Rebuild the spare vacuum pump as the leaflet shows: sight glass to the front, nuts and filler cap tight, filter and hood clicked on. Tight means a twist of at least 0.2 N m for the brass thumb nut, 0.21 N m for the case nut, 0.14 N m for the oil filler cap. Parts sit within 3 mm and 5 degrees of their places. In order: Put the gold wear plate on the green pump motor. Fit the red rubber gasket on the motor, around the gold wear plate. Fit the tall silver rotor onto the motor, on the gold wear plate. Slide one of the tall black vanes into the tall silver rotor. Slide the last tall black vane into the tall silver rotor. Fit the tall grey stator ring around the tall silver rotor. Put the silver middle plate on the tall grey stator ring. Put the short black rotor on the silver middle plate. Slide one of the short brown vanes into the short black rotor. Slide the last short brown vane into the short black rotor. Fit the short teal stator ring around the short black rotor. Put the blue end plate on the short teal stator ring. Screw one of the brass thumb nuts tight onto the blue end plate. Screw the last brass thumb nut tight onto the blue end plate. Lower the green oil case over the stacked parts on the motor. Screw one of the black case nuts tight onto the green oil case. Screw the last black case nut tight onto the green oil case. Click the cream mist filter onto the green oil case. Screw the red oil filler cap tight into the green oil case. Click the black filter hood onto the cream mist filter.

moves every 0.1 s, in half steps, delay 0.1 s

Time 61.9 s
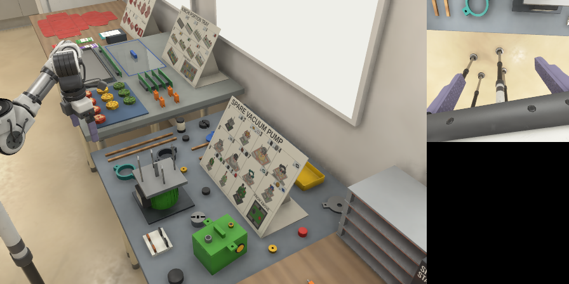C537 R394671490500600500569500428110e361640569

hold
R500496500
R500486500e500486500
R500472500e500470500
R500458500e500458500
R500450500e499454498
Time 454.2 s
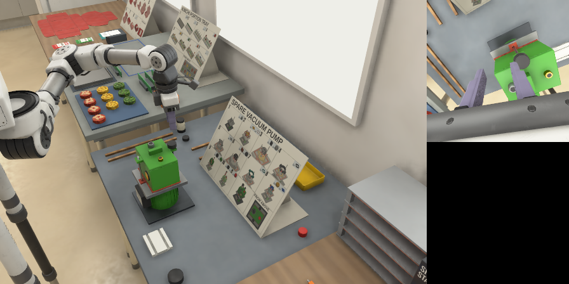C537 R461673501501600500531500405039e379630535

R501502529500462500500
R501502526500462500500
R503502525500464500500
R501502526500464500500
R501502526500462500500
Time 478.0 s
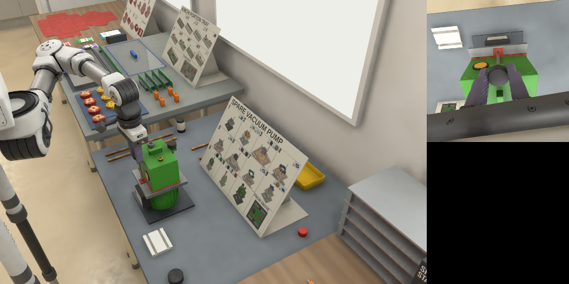C537 R435686475500600500449500586029e367626534

R506500498499600498500e512536506
R508500497499600498500
R508500497499602498500
R508500497499602498500
R508500494499600498500
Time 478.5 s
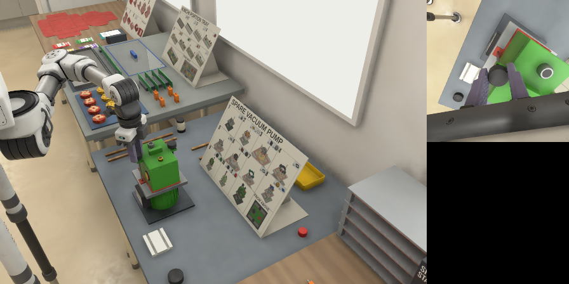C537 R435686475499600501539500592029e369634535

R508498494497600500500e512534504
R507498493497602500500e511524502
R507498493497602500500e503492500
R506498491497600500500
R504498492497600500500
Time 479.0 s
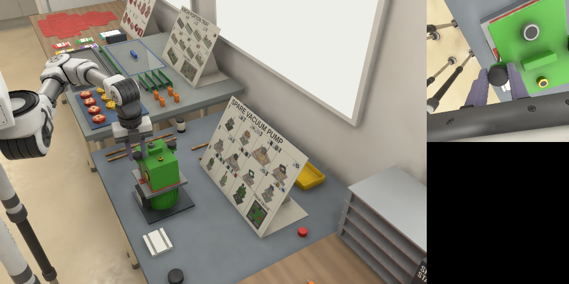C537 R435686475499600501597500523029e370638536

R504498492497602500500e506514501
R504498492497602500500e500486500
R504498492497600500500
R501498492497600500500
R500498493497602500500e504512499
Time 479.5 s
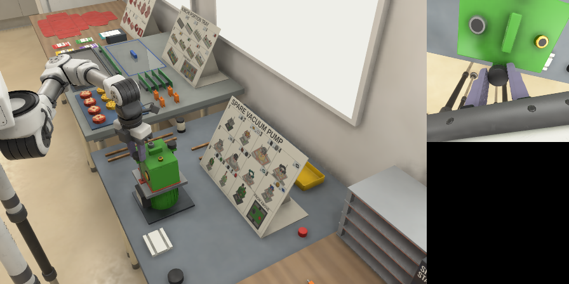C537 R436686475500600501577501436029e370639536

R501498494498602501500e498484501
R499498496498602501500
R499498496498600501500
R499498496500600500500
R499498496499594498500
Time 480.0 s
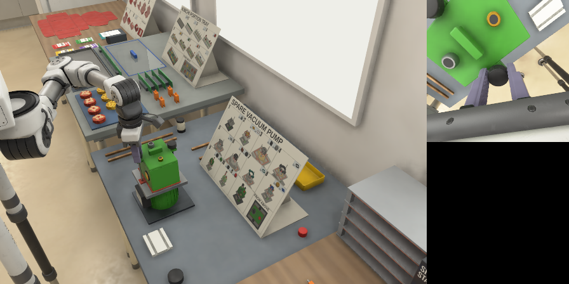C537 R436686475500600500493500400029e371641536

R499498498500560500500
R499498498498522501500
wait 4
R499496498
hold
hold
R499496498500500500515
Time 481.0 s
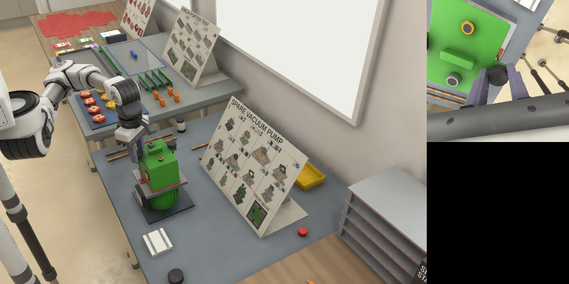C537 R436686475500600500459500409029e371644536

R499496498500500500510
hold
hold
hold
hold
hold
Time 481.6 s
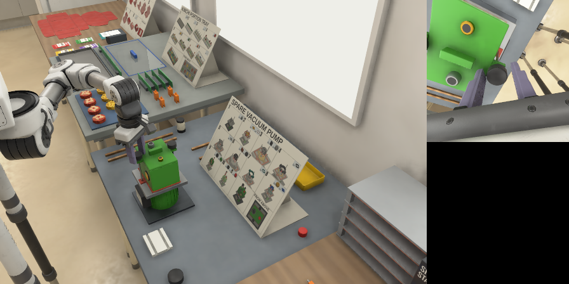C537 R436686474500600500459500409039e372644536

hold
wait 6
R501502502500456500500
R501502502500412500500
R500500500500394500500
R500500500500394500500
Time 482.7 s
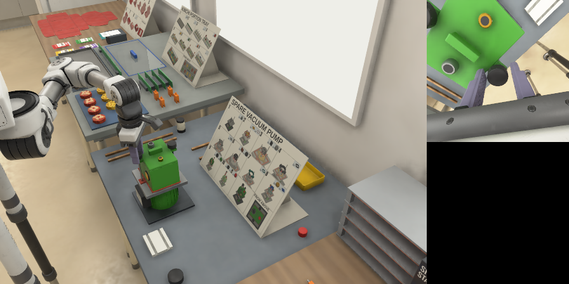C537 R436686475500600500499500400039e371642536

R500500500500394500500
R500498500500392500500
R499498498500392500500
R499500498499394498500
R500502500499394498500
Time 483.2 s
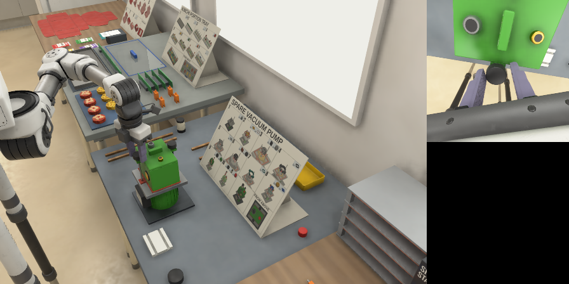C537 R436686475500600500584500446039e370633535

R500500500500392500500
R500500500498392501500
R500500500500394500500
R501500502500394500500
R500500500500394500500
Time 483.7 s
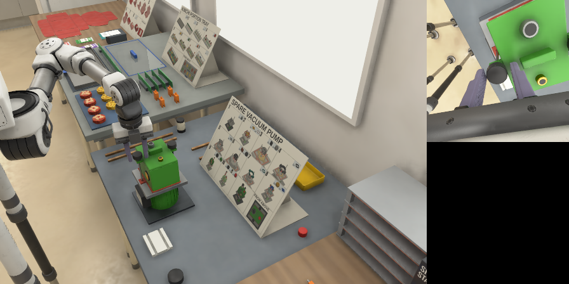C537 R436686475500600500591500541039e368624534

R500500500500392500500
R500498500500392500500
R500498500499394498500
R500500500499394498500e496494498
R500502500500392500500e499500498
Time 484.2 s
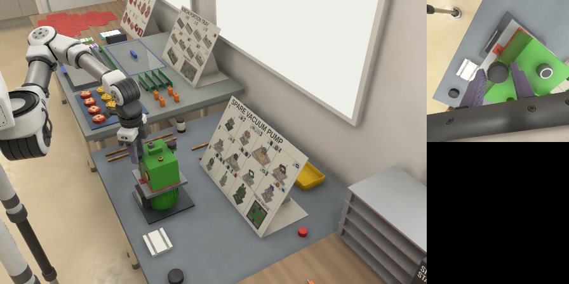C537 R436686475500600500514500599039e366614531

R500500500500392500500e502512503
R500498500500394500500e501504502
R499500498500394500500e500490497
R498502501500392500500e500500500
R500500500500392500500e499498498
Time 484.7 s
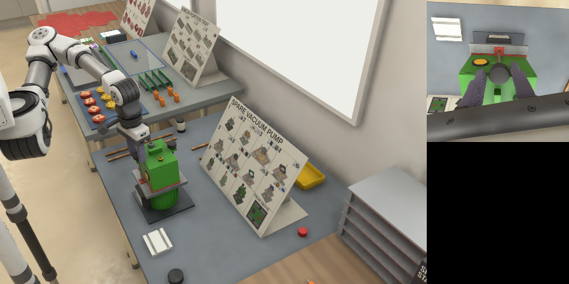C537 R436686475500600500424500565039e366614531

R500500500500394500500e502508503
R500498500500394500500e503502500
R502500499500394500500
R501500502500400500500
R500500500500438500500
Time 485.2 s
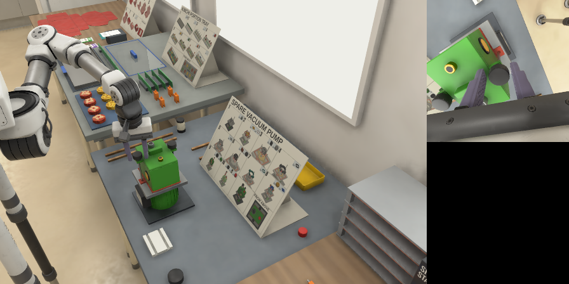C537 R436686475500600500404500471039e366613530

R500498500500478500500
hold
hold
R500500500500500500461
hold
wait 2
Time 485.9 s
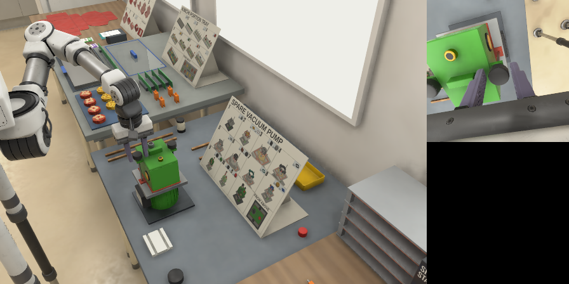C537 R436686475500600500411500454039e366609529

hold
hold
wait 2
R503500500500542500500
R503500500500584500500e503540515
R503500500500600500500
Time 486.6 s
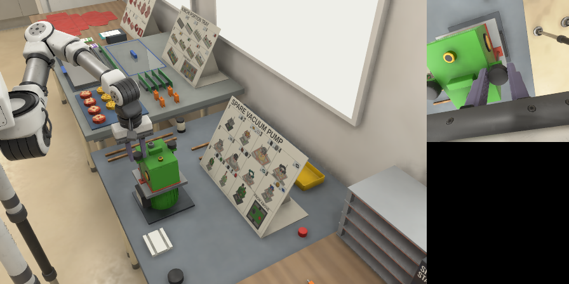C537 R436686475500600500406500465029e366610529

R503500500500600500500
R503500500500600500500
R503500500500602500500
R504500499500602500500
R504500499500600500500e510542510
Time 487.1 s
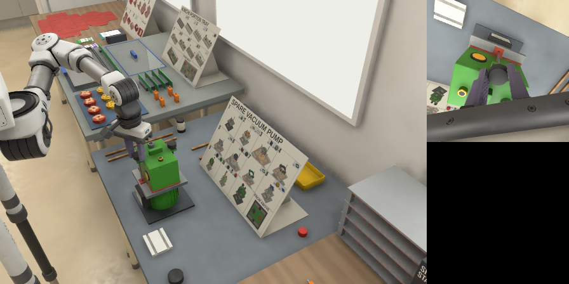C537 R435686475500600500416500554029e367621533

R504500499500600500500
R506500498500602500500
R506500498500602500500
R506500498499602498500
R508500497499602498500
